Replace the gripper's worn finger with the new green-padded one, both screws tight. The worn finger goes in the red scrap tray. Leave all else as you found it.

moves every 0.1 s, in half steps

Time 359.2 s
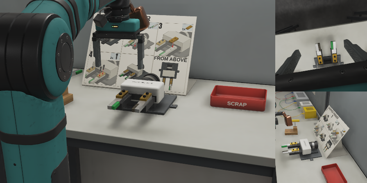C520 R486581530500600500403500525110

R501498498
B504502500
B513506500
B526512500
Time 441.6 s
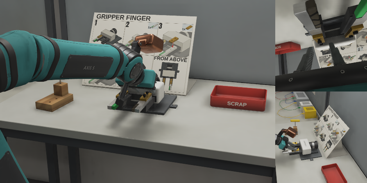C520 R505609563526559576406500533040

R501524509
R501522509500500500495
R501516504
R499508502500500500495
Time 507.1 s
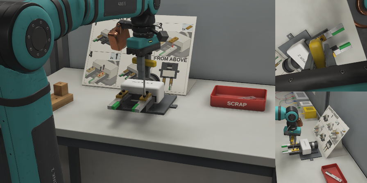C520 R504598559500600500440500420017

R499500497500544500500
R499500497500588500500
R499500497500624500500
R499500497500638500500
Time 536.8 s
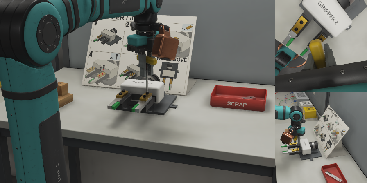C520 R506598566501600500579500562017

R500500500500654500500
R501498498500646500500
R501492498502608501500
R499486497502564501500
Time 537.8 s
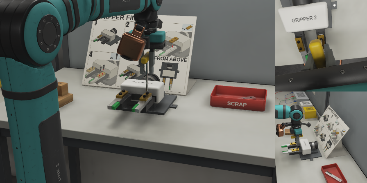C520 R506597566501600500597499477017

R499498497500456500500
R499498497499412502500
R499498497499376502500
R499498497500362500500
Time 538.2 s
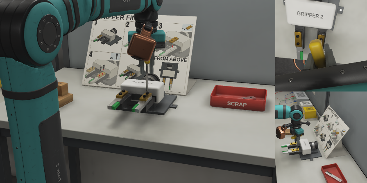C520 R506597566500600500599500512017

R497498497500358500500
R497496497501356498500
R497496497500354500500
R499496497500354500500
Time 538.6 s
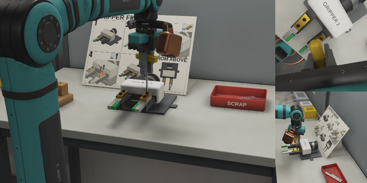C520 R506597566500600499563500577017

R499498497500354500500
R499498497502354501500
R499498497502354501500
R499498497502354501500
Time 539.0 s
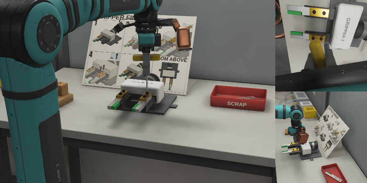C520 R506597566500600499490501600017

R499498496500354500500
R499498496500354500500
R501498496500354500500
R501496498502354501500
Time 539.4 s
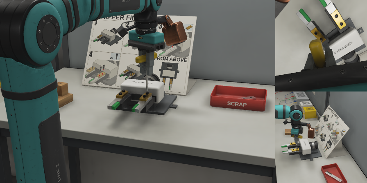C520 R506597565500600499423501564017

R501496498502354501500
R501496498500354500500
R501498498500354500500
R501498498499354502500
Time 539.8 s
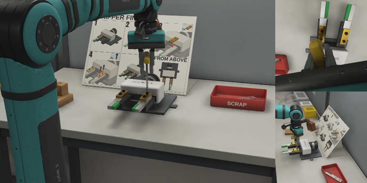C520 R506597565501600500400501500017

R501498498499354502500
R501498498499362502500
R500504500500398500500
R498510499500440500500
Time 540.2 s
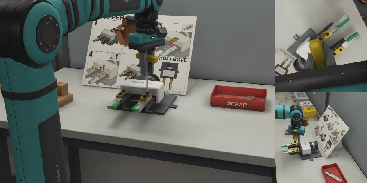C520 R506597565500600500432500426017

R498512499
hold
hold
hold
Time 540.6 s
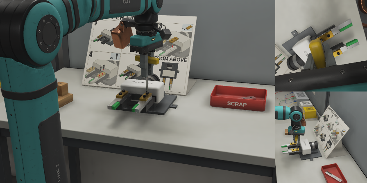C520 R506598565500600500441500419017

hold
R499500497500544500500
R499500497500588500500
R499500497500624500500
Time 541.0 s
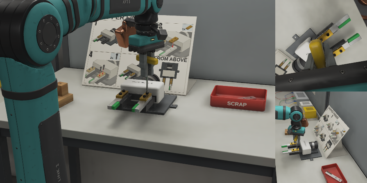C520 R506598565500600499423500436017

R499500497500640500500
R499500497501644498500
R497500497501646498500
R497500497501648498500
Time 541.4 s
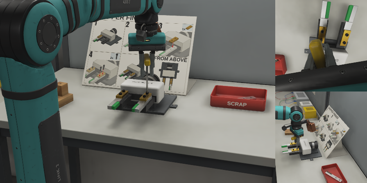C520 R506598565500600500400500507017

R496500499501648498500
R498500499500648500500
R498500499500646500500
R498500499500646500500
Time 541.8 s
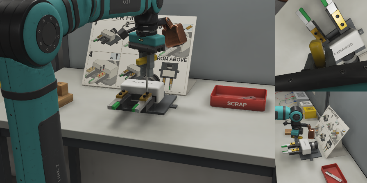C520 R506598565500600500435500576017

R498500499501646498500
R498500499501646498500
R498500499500646500500
R498500499500646500500
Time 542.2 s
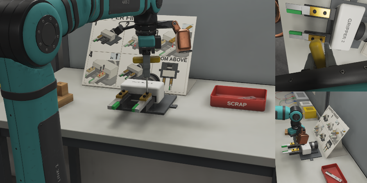C520 R506598565500600500497500600017

R500500500500646500500
R500500500500646500500
R500500500499646502500
R500500500499646502500
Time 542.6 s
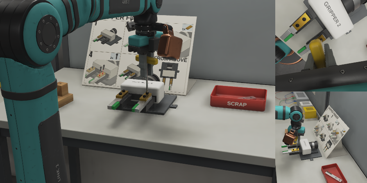C520 R506598566501600500575499566017

R500500500499648502500
R500500500500648500500
R501498498500640500500
R501492498500602500500
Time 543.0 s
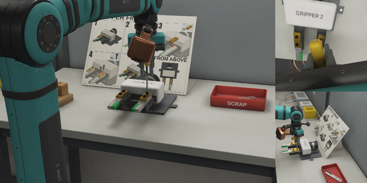C520 R506598566501600499600499494017

R501486498502560501500
hold
R499486497
hold
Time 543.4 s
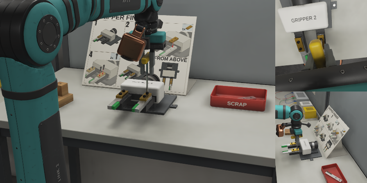C520 R506597566500600500597500477017

R498496499
hold
hold
R499498497500456500500
R499498497500412500500
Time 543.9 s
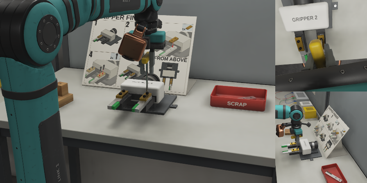C520 R506597566500600500599500486017

R499498497500374500500
R498498499500360500500
R496498499500356500500
R497498497500356500500
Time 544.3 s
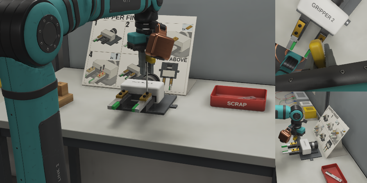C520 R506597566500600500583500556017

R497498497500356500500
R499496497500354500500
R499496497501354498500
R499498497501354498500
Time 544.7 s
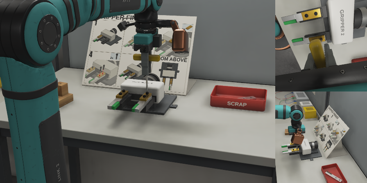C520 R506597566500600499519501598017

R499498496502354501500
R499498496502354501500
R499498496502354501500
R499498497500354500500
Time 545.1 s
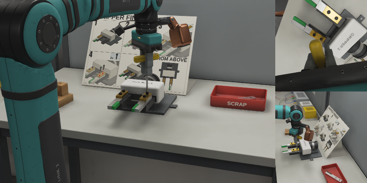C520 R506597565500600500445500583017

R501496498500354500500
R501496498500354500500
R501496498500354500500
R501498496500354500500
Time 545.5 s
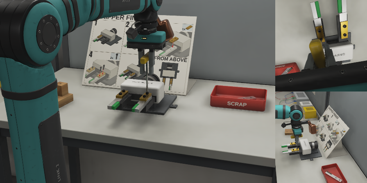C520 R506597565501600500402501520017

R501498498500354500500
R501498498499354502500
R501498498499354502500
R501498498499362502500
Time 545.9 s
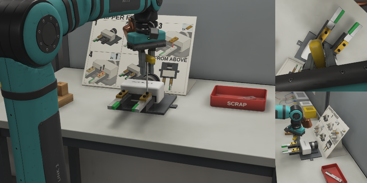C520 R506597565500600500417500445017

R501504498499398502500
R500510500500440500500
R498512499500474500500
hold
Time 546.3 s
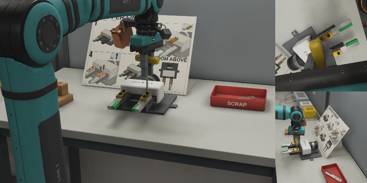C520 R506598565500600500441500420017

R499502497
hold
hold
R499500497500544500500
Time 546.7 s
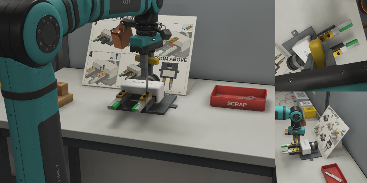C520 R506598565500600500441500419017

R499500497500588500500
R499500497500624500500
R499500497500640500500
R497500497500644500500
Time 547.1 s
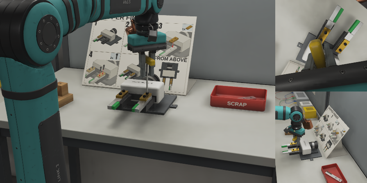C520 R506599565500600500405500469017

R497500497501646498500
R496500499501646498500
R496500499501648498500
R498500499500648500500
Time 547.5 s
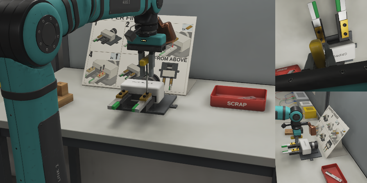C520 R506599565500600500411500545017

R498500499500646500500
R498500499500646500500
R498500499500646500500
R498500499500646500500
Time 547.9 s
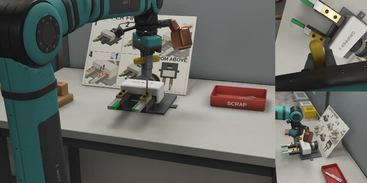C520 R506599565500600500468500595017

R498500499500646500500
R498500499498646499500
R498500499498646499500
R500500500498646499500
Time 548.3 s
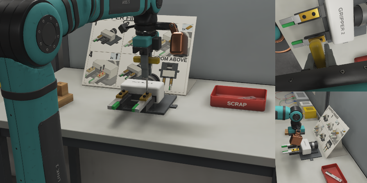C520 R506599566501600500545500590017

R500500500500646500500
R500500500500646500500
R500500500500646500500
R500500500500646500500
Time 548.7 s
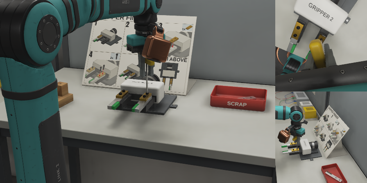C520 R506599566501600500595499532017

R501498498501640503500
R501492498501604503500
R501486498
hold
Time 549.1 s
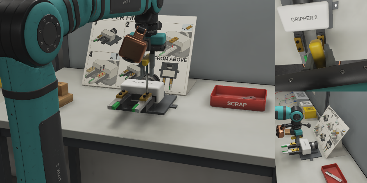C520 R506598566500600500598500481017

hold
hold
hold
hold
R498496499501456498500
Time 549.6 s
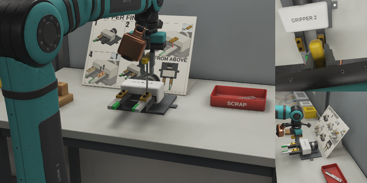C520 R506597566500600500597500478017

R498496499501412498500
R497496497500376500500
R497498497500362500500
R497498497500358500500
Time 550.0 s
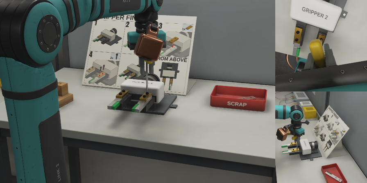C520 R506597566500600500598500521017

R499498497500356500500
R499498497501354498500
R499498497501354498500
R499498497500354500500
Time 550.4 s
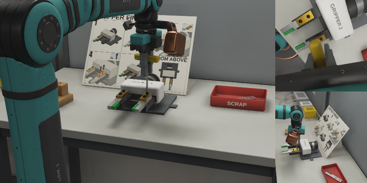C520 R506597566500600500547500588017

R499496497500354500500
R499496497500354500500
R499498496502354501500
R499498496502354501500
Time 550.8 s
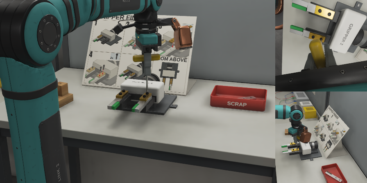C520 R506597566500600499471501596017

R499498496502354501500
R501496498500354500500
R501496498500354500500
R501498498500354500500
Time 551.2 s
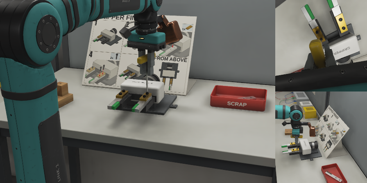C520 R506597565501600500412501547017

R501498498499354502500
R501498498499354502500
R501498498499354502500
R501498498500354500500
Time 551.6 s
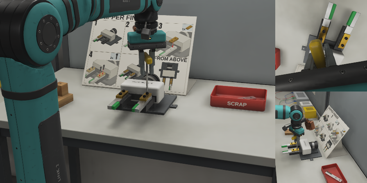C520 R506597565500600500404500471017

R501498498500362500500
R499504497500398500500
R499510497499440502500
R499510497
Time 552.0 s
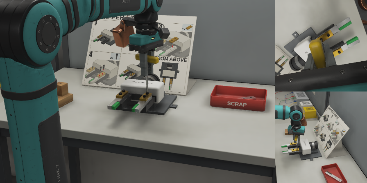C520 R506597565501600500436500423017

hold
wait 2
R498500499
hold
R498500499500508500500
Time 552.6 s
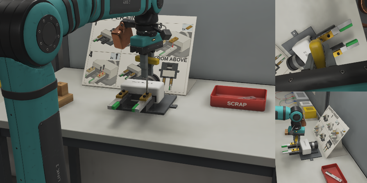C520 R506599565500600500441500419017

R499500497500544500500
R499500497502588501500
R499500497500624500500
R497500497501642498500
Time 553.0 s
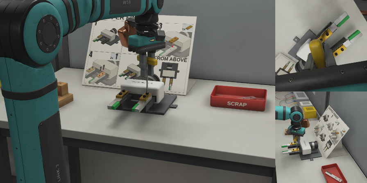C520 R506599565500600500422500437017

R497500497501650498500
R497500497501652498500
R498500499500652500500
R498500499500646500500
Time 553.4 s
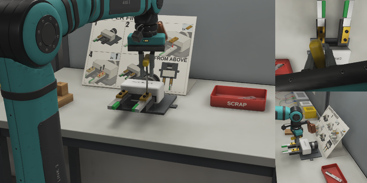C520 R506599565500600500402500521017

R498500499498624499500
R498500499501600498500
R498500499501580498500
R498500499500570500500
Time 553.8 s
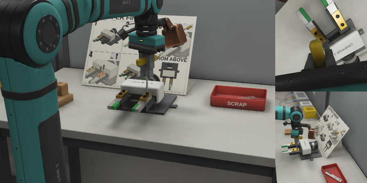C520 R506599565500600500431500572017

R498500499500566500500
R498500499500562500500
R499500497500552500500
R499500497500540500500
